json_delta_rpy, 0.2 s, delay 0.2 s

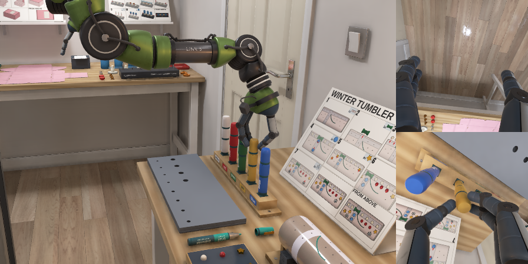R 584 -285 137, -3 11 -99, -53 84 11, 18, tips 0 -18 145, 12 17 146, -12 16 146. L 253 741 238, 0 0 -100, -100 0 0, 126, tips 0 75 145, 12 -74 147, -12 -74 147. Base. Camera 72 -1178 519, 34 88 -33, 93 -36 2

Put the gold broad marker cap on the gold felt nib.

{"right": {"grip": 0.25, "thumb": {"thumb_x": 0.0, "thumb_y": -1.9, "thumb_z": 0.0}, "index": {"index_x": 0.0, "index_y": 1.4, "index_z": 0.0}, "middle": {"middle_x": 0.0, "middle_y": 1.8, "middle_z": 0.0}}}
